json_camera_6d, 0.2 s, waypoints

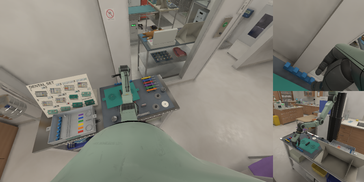R -140 -113 1031, 2 62 79, -23 -76 60, 8, tips 19 37 148, 21 76 150, 7 52 90, -13 48 79. Base. Camera 1699, 0 -57 -82
{"arm": {"position": [-0.140, -0.113, 1.031], "rotation": [-0.973, 0.191, -0.130, -0.230, -0.764, 0.603], "gripper": 0.008, "thumb": [0.019, 0.037, 0.148], "index": [0.021, 0.076, 0.150], "middle": [0.007, 0.052, 0.090], "ring": [-0.013, 0.048, 0.079]}, "base": [0.000, 0.000, 0.000]}

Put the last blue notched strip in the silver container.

{"arm": {"position": [-0.140, -0.109, 1.036], "rotation": [-0.973, 0.193, -0.127, -0.230, -0.767, 0.599], "gripper": 0.012, "thumb": [0.020, 0.034, 0.149], "index": [0.021, 0.079, 0.150], "middle": [0.007, 0.052, 0.090], "ring": [-0.013, 0.048, 0.080]}, "base": [0.000, 0.000, 0.000]}
